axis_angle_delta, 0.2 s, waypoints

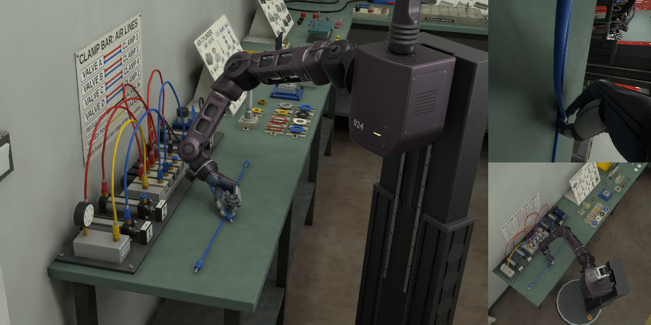R 308 -288 12, 31 67 -67, -93 36 -7, 4, tips 10 26 105, 13 47 106, 5 36 62, -8 34 55, -18 33 50. Base. Camera 1131 990 924, -50 -74 -45, -84 55 3

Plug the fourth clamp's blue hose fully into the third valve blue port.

position: -0.1 0.0 0.7; rotation: -0.09 0.98 0.17 0.2; gripper: 0.0; thumb: 0.8 4.3 -2.5; index: 1.0 -3.9 -2.9; middle: 0.0 0.0 -0.3; ring: 0.0 0.0 -0.3; little: 0.1 0.0 -0.2
base: 0.0 0.0 0.0
